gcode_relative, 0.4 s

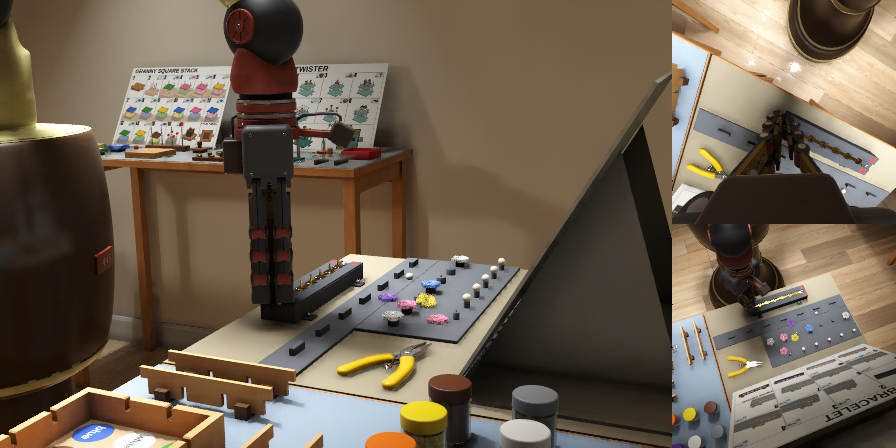R 485 -229 42, -1 0 -100, -18 98 0, 6. Camera 636 -1063 287, -9 97 -21, 100 9 -2

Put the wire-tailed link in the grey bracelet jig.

G91 G1 X0.0 Y0.0 Z0.0 A0.1 B0.1 C-0.5 S21.0
